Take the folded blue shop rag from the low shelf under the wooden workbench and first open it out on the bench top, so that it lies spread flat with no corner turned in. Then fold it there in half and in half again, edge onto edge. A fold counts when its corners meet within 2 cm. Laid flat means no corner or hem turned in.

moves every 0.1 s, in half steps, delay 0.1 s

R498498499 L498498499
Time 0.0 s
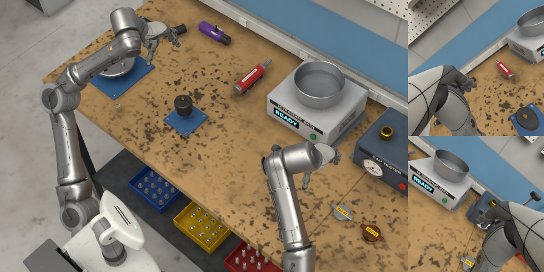C553 R556870489500600500568500574104t509490633i525612635m507613635r489613631e535872398 L441849595500600500432500426103t509510633i525388635m506387635r489387631e358855557

E510505
E535518
E565533
E583543
E580541
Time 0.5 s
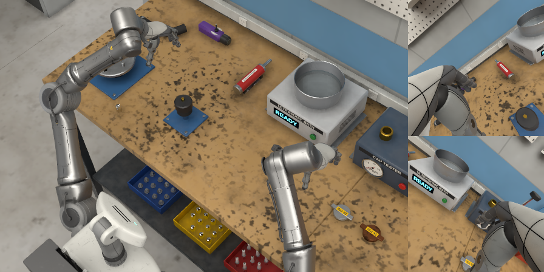C553 R556870489500600500568500574104t509490633i525612635m507613635r489613631e535872398 L441849595500600500432500426103t509510633i525388635m506387635r489387631e358855557

E556529
hold
hold
hold
hold
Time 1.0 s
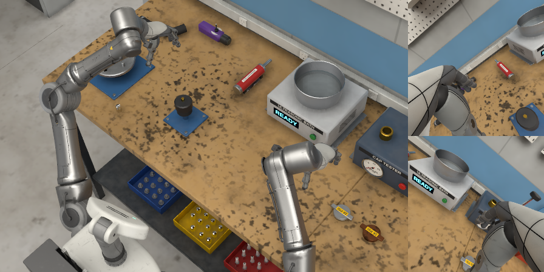C553 R556870489500600500568500574104t509490633i525612635m507613635r489613631e535872398 L441849595500600500432500426103t509510633i525388635m506387635r489387631e358855557

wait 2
R489478490505500497500t500501500i500499500m500499500r500499500 L479508484501508497500t500499500i500501500m500501500r500501500
R479456480509498492500t501504501i500495501m500495500r500495500 L461518469499516494500t501495501i500505501m500505500r500505500
R466432469514496489500t501508501i500492501m500492500r500492500 L439528455497524490500t501492501i500508501m500508500r500508500
R461420465518496487500t502510500i500491500m500490500r500490500 L428536445498528489500t502490500i500510500m500510500r500510500
R461416465520498486500t502510500i500490500m500489500r500490500 L425540440498532489500t502490500i500510500m500511500r500511500
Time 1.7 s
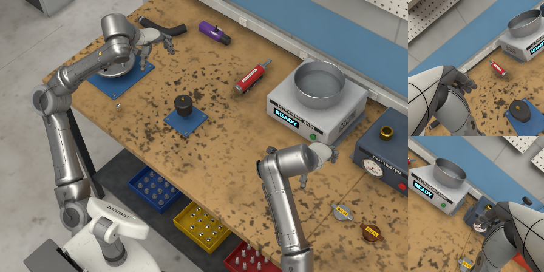C553 R553862485504600506566492574097t509494634i525607636m507608635r489608631e533871395 L434853590504600499425502434096t509505634i525393636m506392635r489392631e347860559

R462414462519498484500t502509500i500491500m500489500r500489500 L429542438498534489500t502491500i500509500m500511500r500511500e397554491
R462416462517496485500t502509500i500490500m500489500r500489500 L431542434500532488500t502491500i500510500m500511500r500511500
R462416462518496487500t502510500i500490500m500489500r500489500e481480483 L430542432502532487500t502490500i500510500m500511500r500511500
R464416463520496486500t502510500i500491499m500489500r500489500e481480483 L433544433502532487500t502489500i500510500m500511500r500511500
R462416462520496486500t501509500i500496500m500495500r500495500e483480487 L433544430505532488500t501491500i500504500m500505500r500505500
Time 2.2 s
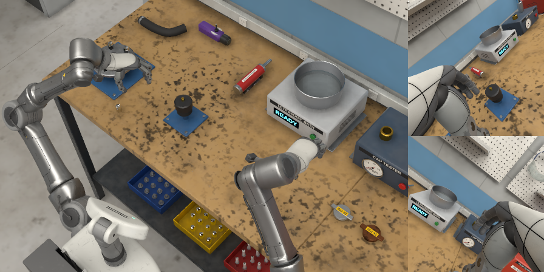C553 R542837475518595526561469573061t512512634i525589636m506589635r489589631e528865388 L414866572515599499409513461061t512488634i525411636m506411635r489411631e314878554

R462418462520496486500t500503500i500496500m500496500r500496500e483480491 L437544428505532488500t500497500i500504500m500504500r500504500
R463418461520498486500t500503500i500496500m500498500 L439544427506532487500t500498500i500503500
R463416461520498486500t500502500i500497500 L439546427506530487500t500496499i500505499m500503499
R463420464517496485500t501510499i500494499m500496499 L439546427507530489500t500501500i500502500m500501500
R468432470515496486500t500501500i500499500m500499500 L440546426509530488500t500500501
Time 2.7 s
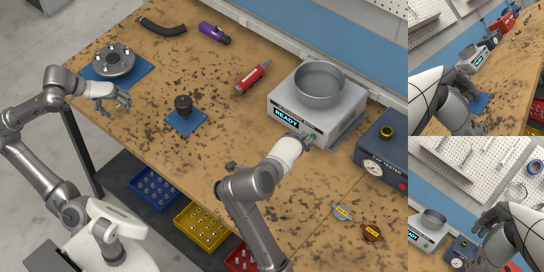C553 R533816467528587541554450568049t513518634i525583635m506583635r489584631e524860387 L400877555525597500404525486048t513481634i525417636m506417635r489416631e298893546

R479450475511498491500 L446544428509530488500t500501500i500499500e449578456
R489474486507500496500m500502500 L456538438507526489500t500499500e465570467
Ri500501500m500501500 L468528454505520492500
R502500499 L482516473502510496500
hold
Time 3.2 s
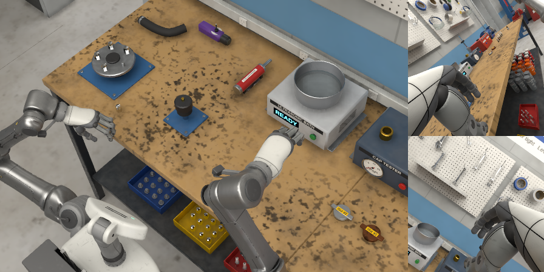C553 R528805463533581549549441564047t513519634i525582635m506583635r489584631e521857387 L387888539536593501407535510047t513481634i525417635m506417635r489417631e286911535

L498498497500502500500
hold
hold
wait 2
R500498496 L500498496
R499498494 L497496495
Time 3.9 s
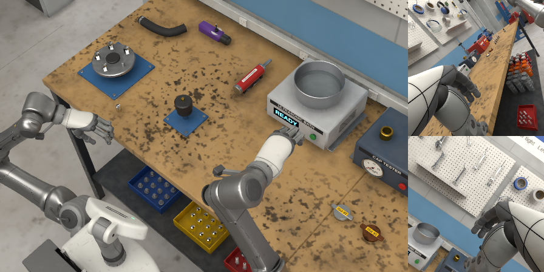C553 R529805463533581549549441564047t513519634i525582635m506583635r489584631e521857387 L387889537536593500407536512047t513481634i525417635m506417635r489417631e285912535

hold
R498498497
hold
hold
L501500497
R498506497e498506497 L501506497e500506500
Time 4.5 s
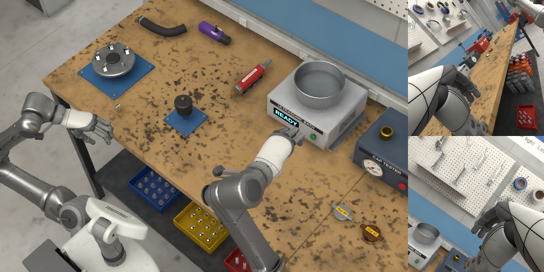C553 R529805463533581549550441564047t513519634i525582635m506583635r489584631e521857387 L386889537536593500407536512047t513481634i525417635m506417635r489417631e285912535

R498514497e498516497 L499514498e500514500
R501520497e498524501 L499520498e501522502
R501528497e499530503 L499526498e501528502
R499534498e500536500 L499532498e501534502
R499540498e502542499 L499540498e499540498
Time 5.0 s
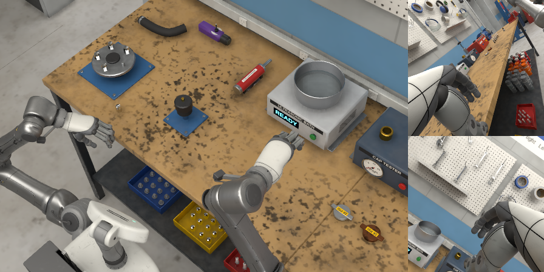C553 R529811463533581549549441564047t513519634i525582635m506583635r489584631e521864387 L386895537536593500407536512047t513481634i525417635m506417635r489417631e285919535

R501546497e502546496 L499546498e498544497
R500552496e504550495 L501550497e498548497
R498548497e502546496 L501546497e499544498
R499542498e502544499 L499544498e499542498
R499540498e500542500 L499542498e500542500
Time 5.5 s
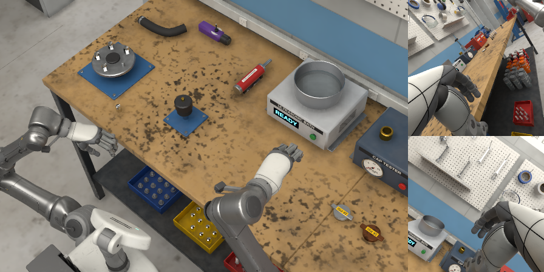C553 R529823463533581549549441564047t513519634i525582635m506583635r489584631e522874386 L387907537536593500407536512047t513481634i525417635m506417635r489417631e285929534

R498540497e500542500 L499540498e501540502
R498538497e499540503 L501536497e501538502
R499538498e499540503 L501538497e501538502
R499540498e500542500 L499542498e500542500
R501540497e500542500 L499540498e500542500
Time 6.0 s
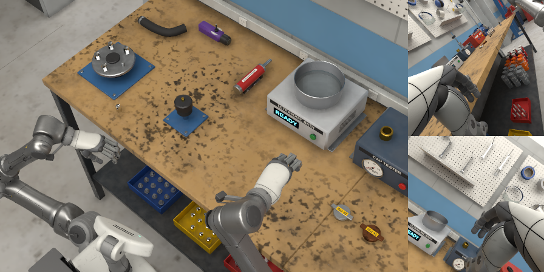C553 R529834463533581549549441564047t513519634i525582635m506583635r489584631e522885386 L387918537536593500407536512047t513481634i525417635m506417635r489417631e285940534

R500542496e502544499 L498540497e500542500
R498540497e500542500 L499540498e500540500
R499538498e499540503 L499538498e501540502
R499540498e501542502 L499540498e501540502
R499542498e502542499 L499542498e500542500
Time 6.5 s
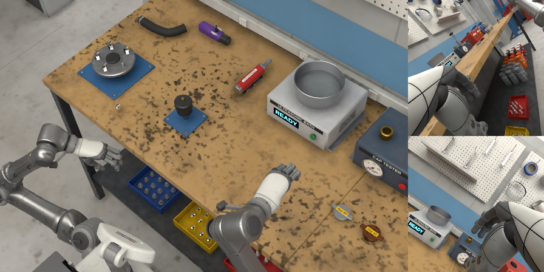C553 R529846463533581549549441564047t513519634i525582635m506583635r489584631e522897386 L386930537536593500407536512047t513481634i525417635m506417635r489417631e285951534

R500536496e498538501 L499536498e501538502
R498538497e498540501 L499536498e501538502
R499544498e500544500 L501542497e500542500
R501542497e501542502 L501542497e500542500
R501540497e500542500 L499542498e500542500
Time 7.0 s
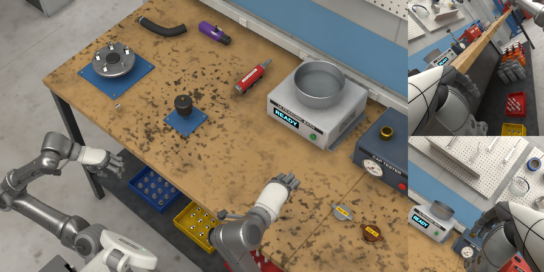C553 R529857463533581549550441564047t513519634i525582635m506583635r489584631e522908386 L387941537536593500407536512047t513481634i525417635m506417635r489417631e285963534

R499538498e498540501 L499540498e500540500
R499540498e501542502 L499538498e501540502
R499542498e503542501 L499540498e500540500
R499538498e500540500 L499538498e500538500
R498536497e498538501 L499536498e501538502
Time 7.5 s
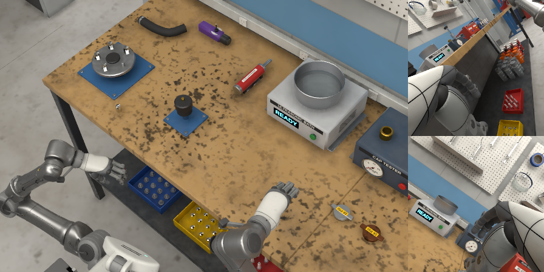C553 R529868463533581549550441564047t513519634i525582635m506583635r489584631e522919386 L386952537536593500407536512047t513481634i525417635m506417635r489417631e285974534

R498540497e500542500 L499540498e501540502
R501542497e500542500 L500542500e500542500
R501540497e500542500 L499540498e500540500
R499540498e500542500 L501540497e500540500
R499538498e501540502 L501538497e501540502
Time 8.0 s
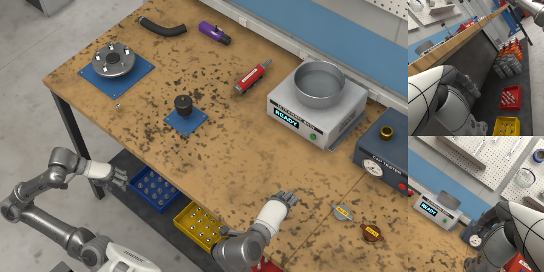C553 R529879462533581549549441564047t513519634i525582635m506583635r489584631e522930386 L386963537536593500407536512047t513481634i525417635m506417635r489417631e285985534

R499538498e500538500 L500538500e501538502
R499538498e500538500 L499536498e500538500
R498532497e498536504 L499532498e501536502
R499524498e494532510 L499526498e504530507
R499518498e497524506 L499518498e503522505
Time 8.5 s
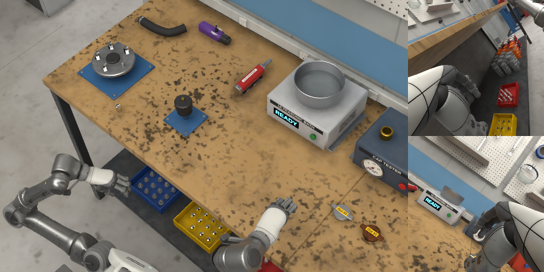C553 R528889462533581549549441564047t513519634i525582635m506583635r489584631e522941386 L386973537536593500407536512047t513481634i525417635m506417635r489417631e285995534

R501512497e500514500 L499510498e501512502
hold
hold
hold
E497494
E489482
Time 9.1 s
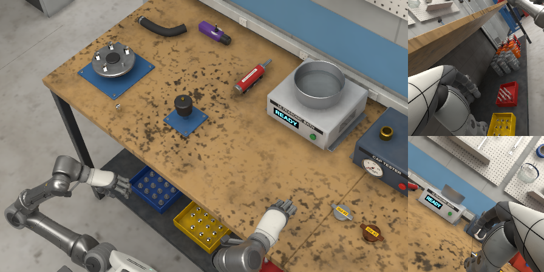C553 R529891462533581549549441564047t513519634i525582635m506583635r489584631e521944387 L386975537536593500407536512047t513481634i525417635m506417635r489417631e285999535

E484473
E486477
hold
hold
hold
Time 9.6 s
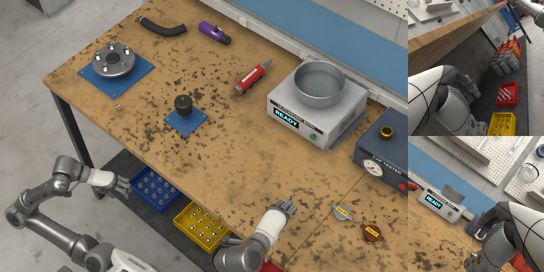C553 R529891462533581549549441564047t513519634i525582635m506583635r489584631e521944387 L386975537536593500407536512047t513481634i525417635m506417635r489417631e285999535

hold
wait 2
L515512514498498504500
L531528532496496508500
L550542549492496510500
L561552558492494510500
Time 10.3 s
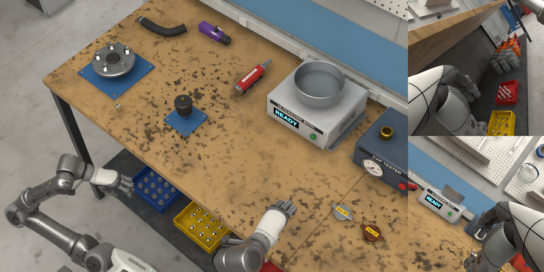C553 R529891462533581549550441564047t513519634i525582635m506583635r489584631e521944387 L390978540533594499406533510047t513481634i525417635m506417635r489417631e286997535

L566556562493492512500
L567558561495492511500
L570558561496492508500
L572558560496492505500
L572556557498492504500
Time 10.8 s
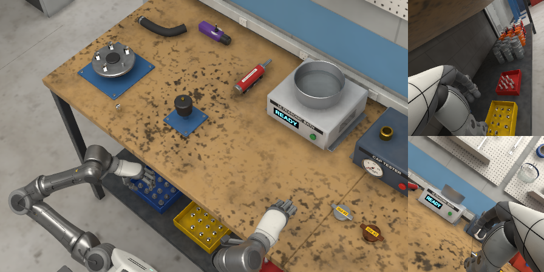C553 R529891462533581549549441564047t513519634i525582635m506583635r489584631e521944387 L407993556524597493403524503047t513481634i525417635m506417635r489417631e293985543

L571556556499492506500
L573558554501492504500
L575556553501492502500
L575556553500492500500
L575554553500490500500e569480545
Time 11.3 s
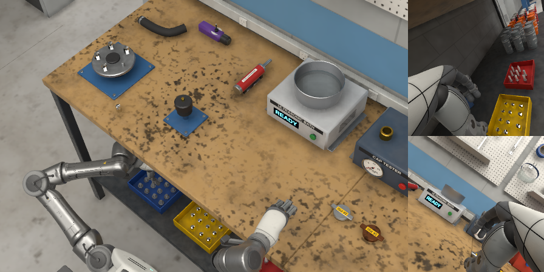C553 R529891462533581549550441564047t513519634i525582635m506583635r489584631e521944387 L426999572519598492402519496047t513481634i525417635m506417635r489417631e308977555

L576556552501490502500e572480543
L577554549503490501500e575486543
L577556549503492498500e575498543
L577556549503492498500e578500541
L579556548505490497500e581504537
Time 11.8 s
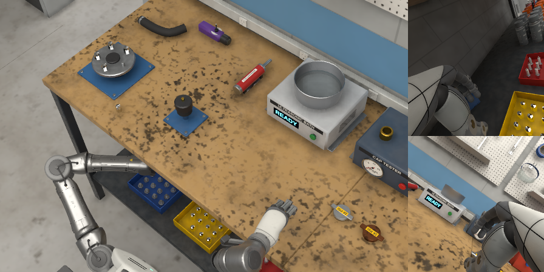C553 R529891462533581549549441564047t513519634i525582635m506583635r489584631e521944387 L447999586518598492402517488047t513481634i525417635m506417635r489417631e327973567

L579554548505490497500e581508534
L577554547505490497500e583516533
L580554547504490495500e583520531
L582554546506490494500e587526528
L580554547506490494500e584534525
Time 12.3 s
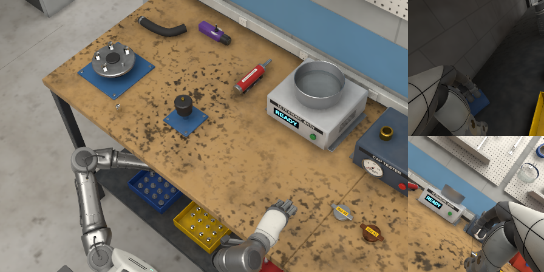C553 R529891462533581549550441564047t513519634i525582635m506583635r489584631e521944387 L468999599520598496404519480047t513481634i525417635m506417635r489417631e350975576

L581554544507490493500
L581554544508490494500
R497498499 L581554544508490494500
L582552546507490493500
L583552545506490491500
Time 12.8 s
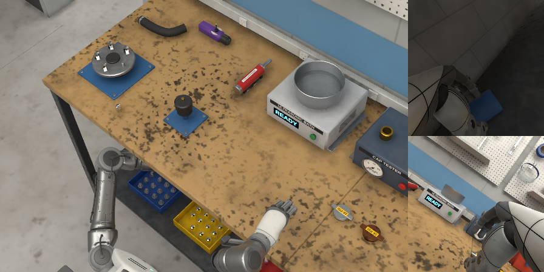C553 R529891462533581549550441564047t513519634i525582635m506583635r489584631e521944387 L489999611524597503406523473047t513481634i525417635m506417635r489417631e372987582

L580550540509490492500
L567544535507492493500
L550532527506494494500
L529514514504496495500
L511502505
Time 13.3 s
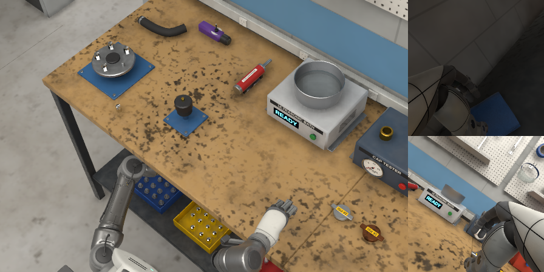C553 R529891462533581549550441564047t513519634i525582635m506583635r489584631e521944387 L508999621528596509410529468047t513481634i525417635m506417635r489417631e390999582

hold
hold
hold
hold
L500498500
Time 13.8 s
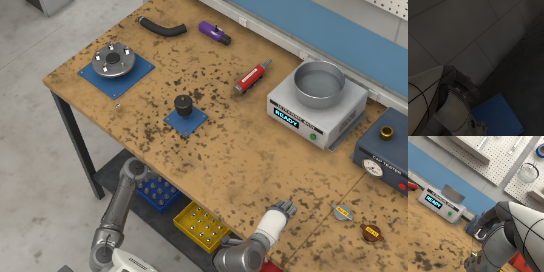C553 R529891462533581549550441564047t513519634i525582635m506583635r489584631e521944387 L509999622529595510411531468047t513481634i525417635m506417635r489417631e391999582

L501498502
hold
hold
hold
L511512505502500499500
L525528512504500495500
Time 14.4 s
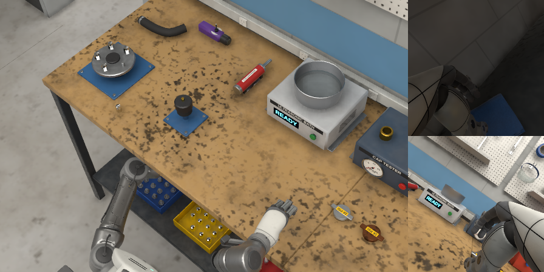C553 R529891462533581549550441564047t513519634i525582635m506583635r489584631e521944387 L510999622529595510411531468047t513481634i525417635m506417635r489417631e391999582

L539546519504500492500
L547554524503500491500
L539552519503500493500
L525544512504500495500
L512528507
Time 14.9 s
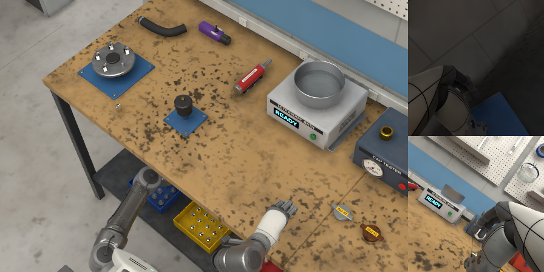C553 R529891462533581549550441564047t513519634i525582635m506583635r489584631e521944387 L520999627534593512412536469047t513481634i525417635m506417635r489417631e403999578

L502518503
hold
hold
hold
hold
L499500498
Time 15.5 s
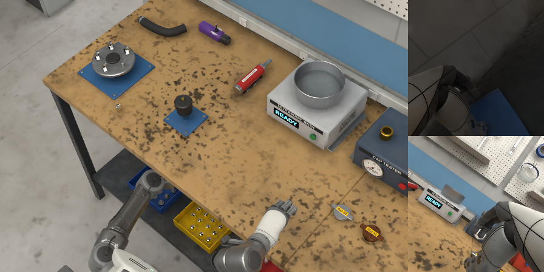C553 R529891462533581549550441564047t513519634i525582635m506583635r489584631e521944387 L521999628535593513413538469047t513481634i525417635m506417635r489417631e406999577

L499502498
L499502498
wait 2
Lt500501500
L496502493
L486502483
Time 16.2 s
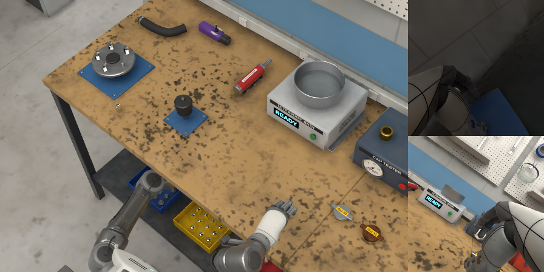C553 R529891462533581549550441564047t513519634i525582635m506583635r489584631e521944387 L521999628535593513413537469047t514480634i525417635m506417635r489417631e406999577

L472502473
L462502465
L458500459t499503501
L455500455t499504501
L455500455e439516510
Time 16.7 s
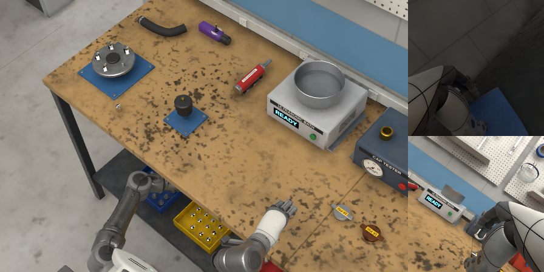C553 R529891462533581549550441564047t513519634i525582635m506583635r489584631e521944387 L513999619535593514413538469046t514479634i525417635m506417635r489417631e392999580

L455502455t499504500e444516506
L457492464
L458470478497502502500
L462460497495506511500
L462468516493510522500t500499500
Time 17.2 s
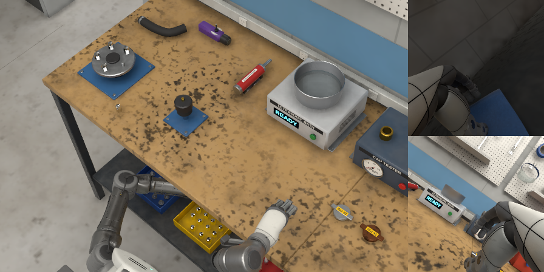C553 R529891463533581549550441564047t513519634i525582635m506583635r489584631e521944387 L502999611534593513412536469049t513483634i525417635m506417635r489417631e377999583

L460478530491512530500t500498500
L455480537491512533500
L459478535493510529500e538396489
L466482525494508523500e522460493
L479492512495508518500
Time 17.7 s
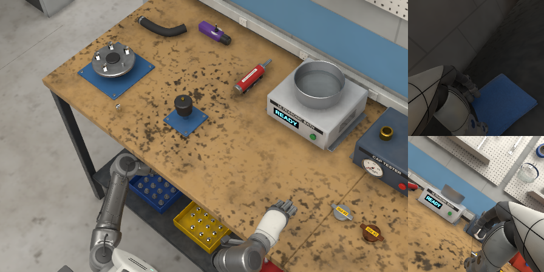C553 R529891462533581549550441564047t513519634i525582635m506583635r489584631e521944387 L490999619511599504403512477048t513482634i525417635m506417635r489417631e382999583

L492494503497504509500
hold
L499498498
hold
L503504501
L511516502499502503500
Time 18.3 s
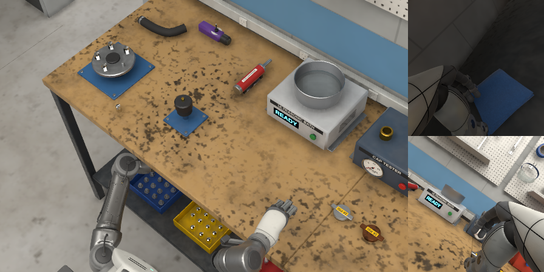C553 R529891462533581549550441564047t513519634i525582635m506583635r489584631e521944387 L488999620505600502402505480048t513482634i525417635m506417635r489417631e383999583

L522532504499502506500
L531544506497502507500
L528546505497502507500
L517532503
L504520502
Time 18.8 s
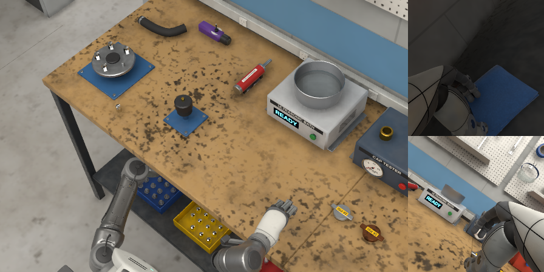C553 R529891462533581549550441564047t513519634i525582635m506583635r489584631e521944387 L494999621500600499402500481048t513482634i525417635m506417635r489417631e393999582

L500512500
L500508500
L497508499
L497508499t500499500
Lt500498500m500498501
hold
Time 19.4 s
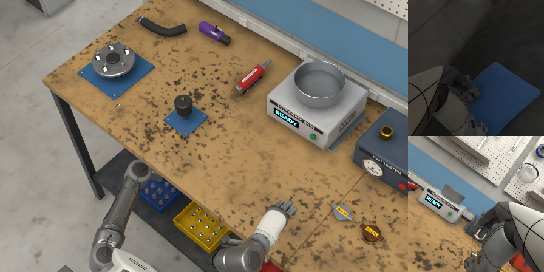C553 R529891462533581549550441564047t513519634i525582635m506583635r489584631e521944387 L495999621500600500402500482048t513482634i525418635m506418635r489417631e395999581

Lt501496500i500503500m500502501r500503500
Lt501495500i500505500m500504501r500505500
Lt501494500m500504500r500505500
Li500505500m500505500r500505500
Lt501495500i500505500m500505500r500505500
Lt501495500r500505500
Lt501495500i500505500m500504501r500505500
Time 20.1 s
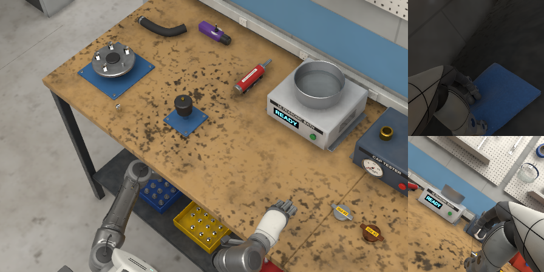C553 R529891462533581549550441564047t513519634i525582635m506583635r489584631e521944387 L495999621500600500402500482037t514478634i525424635m507425635r489424631e395999581

Lt501494500i500505500m500504501r500505500
Lt501493500i500505500m500505500r500505500
Lt501493500i500505500m500505500r500505500
Lt501492500i500505500m500505500r500505500
Lt501497499i500506500m500505500r500505500
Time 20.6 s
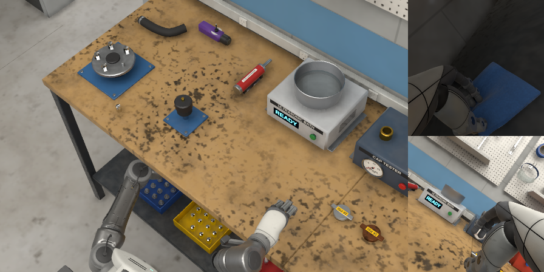C553 R529891462533581549550441564047t513519634i525582635m506583635r489584631e521944387 L495999621500600500402500482028t514475635i525430636m507430635r489432631e395999581

Li500506500m500506500r500505500
Li500506500m500506500r500505500
Li500506500m500506500r500505500
Li500507500m500506500r500505500
Li500507500m500506500r500505500
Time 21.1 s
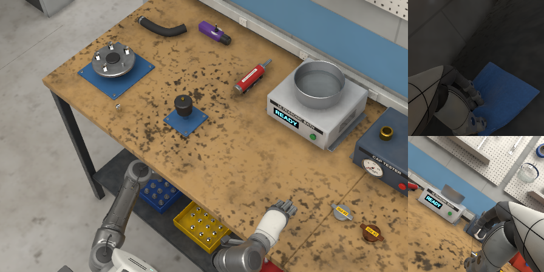C553 R529891462533581549550441564047t513519634i525582635m506583635r489584631e521944387 L495999621500600500402500482019t515474634i525439636m507437636r489440631e395999581

Li500508499m500506500r500505500
Li500507498m500506500r500505500
Lm500506500r500504500
Lt501492499i499502499m499501499
Lt501487498i499502499m499502499
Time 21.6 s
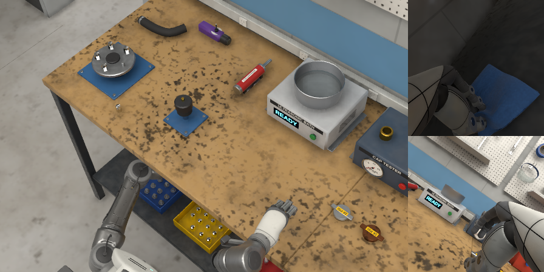C553 R529891462533581549550441564047t513519634i525582635m506583635r489584631e521944387 L495999621500600500402500482009t515474634i525450634m507445636r489447632e395999581

Lt502484497i499503498m499502498
Lt501486497
Lt501487497m500503499
Lt501488497
Lt501488497
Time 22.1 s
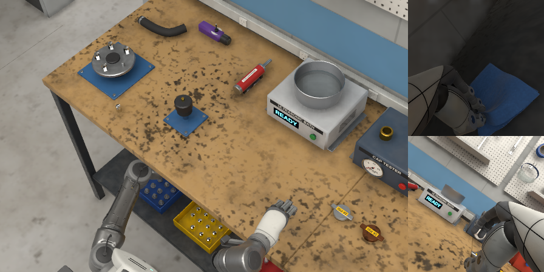C553 R529891462533581549550441564047t513519634i525582635m506583635r489584631e521944387 L494999621500600500402500481001t516468634i524453633m506447634r489448632e395999581

Lt501488497
Lt501488497
L499500498t502483495i499504498m500503499
L499488498t502477493i498507497m500505498
L498470497t502477493e498480501
L498446497502500499500t502477493e491468501
L496424491507500496500t502477493m499505498e475452502
L493410478510500491500t502477493m499506498e461432502
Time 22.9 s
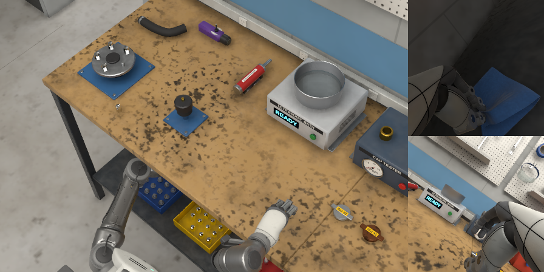C553 R529891462533581549550441564047t513519634i525582635m506583635r489584631e521944387 L494999621500600500402500481000t516466634i525452634m507448634r489448632e394999582

L493406471513500487500t502477492
L494422473511502488500t502477492m500507497
L495450482507502493500t502477492
L496476491t502477492
Lt502476492
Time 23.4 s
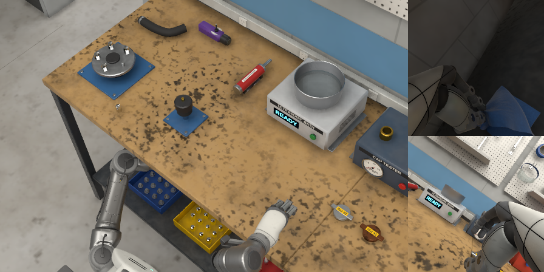C553 R529891462533581549550441564047t513519634i525582635m506583635r489584631e521944386 L493999616509599510402511483000t516466634i525451634m507449635r489448632e383990582

Lt502476492
Lt502476492
Lt502476492
Lt503476492
L500500500t503476492
Lt502476492
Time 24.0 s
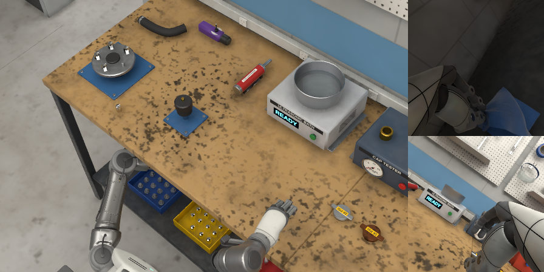C553 R529891462533581549550441564047t513519634i525582635m506583635r489584631e521944387 L493999615509599510402511483000t516465634i525451634m507449635r489448632e382990582

L499500498t502477492
Lt502477492
Lt502476492
L499496498t503476492
L494476494502502499500t502476492
L487450492505506497500t503477492
